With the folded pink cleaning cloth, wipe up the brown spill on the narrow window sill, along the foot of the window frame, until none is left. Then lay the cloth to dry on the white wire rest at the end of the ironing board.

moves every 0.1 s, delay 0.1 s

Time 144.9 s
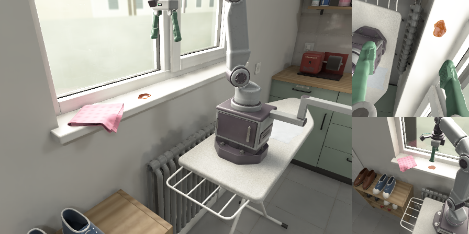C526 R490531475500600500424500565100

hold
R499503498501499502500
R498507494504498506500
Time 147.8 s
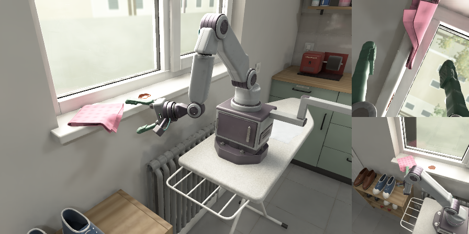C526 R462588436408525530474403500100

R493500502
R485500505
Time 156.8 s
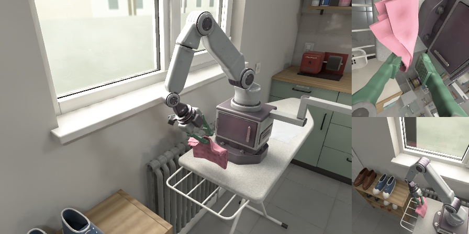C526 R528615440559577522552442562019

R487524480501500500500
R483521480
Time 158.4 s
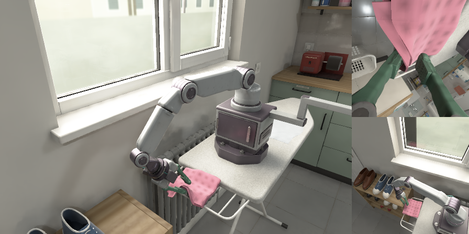C526 R508647414563573527549436559019

hold
R500501500
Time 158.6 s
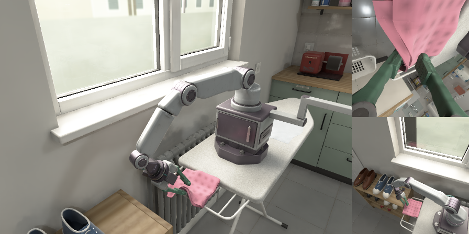C526 R507648413563573527549436559019

hold
hold
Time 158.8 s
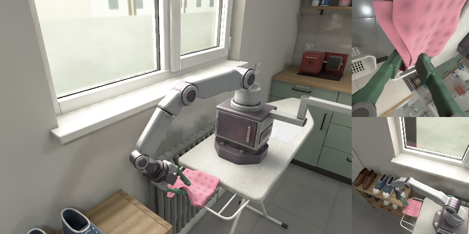C526 R507648413563573527549436559019

R500499499500501500536
R499499498500500500540
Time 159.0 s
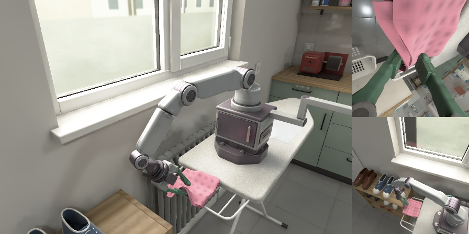C526 R507648413563573527549436559019

R498498497500500500540
R497498497500500500540
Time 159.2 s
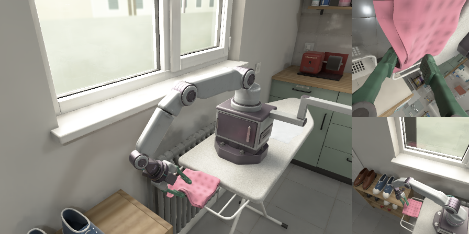C526 R507648413563573527549436559044

R496497496498500501540
R495497494497500503526
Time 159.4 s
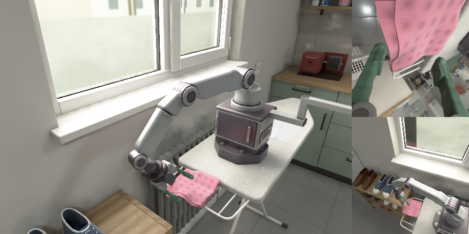C526 R506647412563573527550436559080

R492495492495500505500
R491493490493500505500
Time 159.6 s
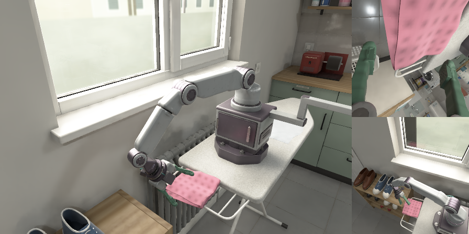C526 R505646411560576525551439561100

R489488487492500507500
R489481486491500508500
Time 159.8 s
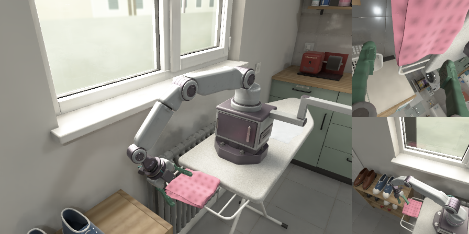C526 R503644408557580520554445564100

R491473489490500508500
R493467493490500508500
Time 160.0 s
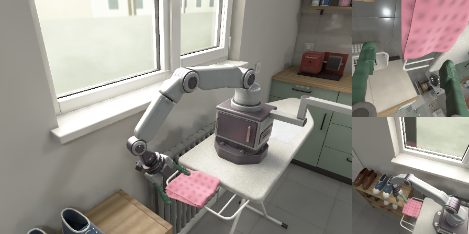C526 R501639405552584514557454568100

R496466495493500506500
R497469496496500504500
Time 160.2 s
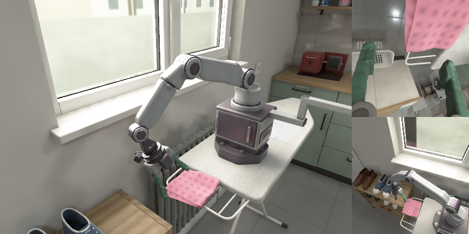C526 R499632404547588508560462571100

R498475497498500502500
R499481499499500500500
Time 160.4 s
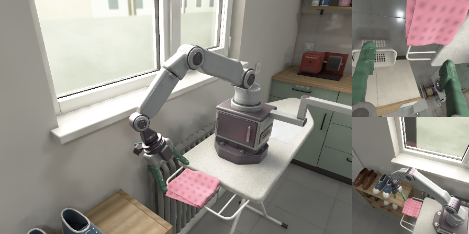C526 R499625403544590505561466572100

R500490500
hold
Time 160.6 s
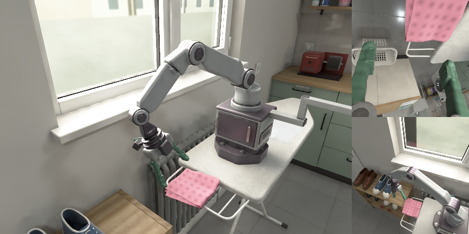C526 R498622403544590505561466572100

R500500500
hold
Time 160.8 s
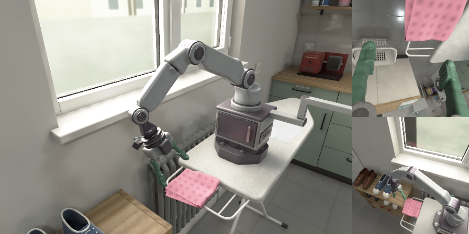C526 R499622403544589505561466572100

hold
hold
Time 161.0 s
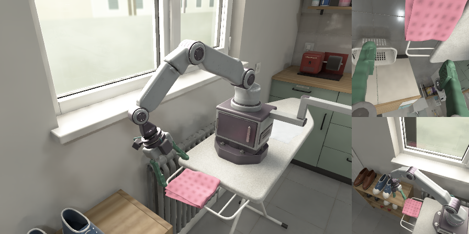C526 R498622403545589505560466572100

hold
hold
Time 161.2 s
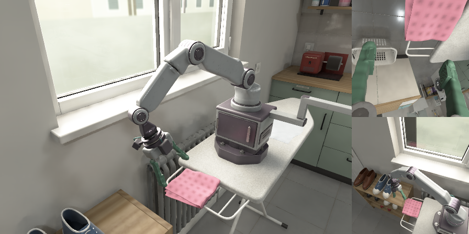C526 R498622403545589505560466572100

hold
hold
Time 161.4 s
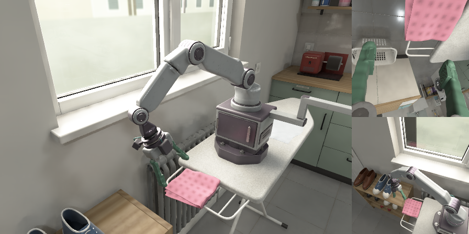C526 R498622403545589505560466572100

hold
hold
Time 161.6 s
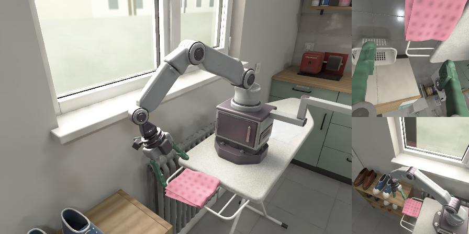C526 R498622403545589505560466572100

hold
hold
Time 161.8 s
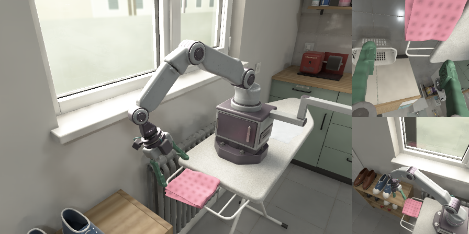C526 R498622403545589505560466572100

hold
hold
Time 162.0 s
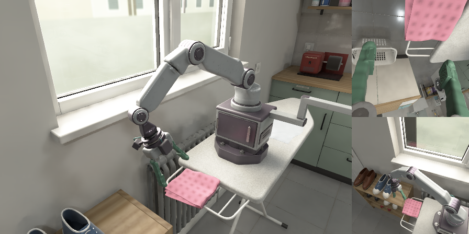C526 R498622403545589505560466572100

done
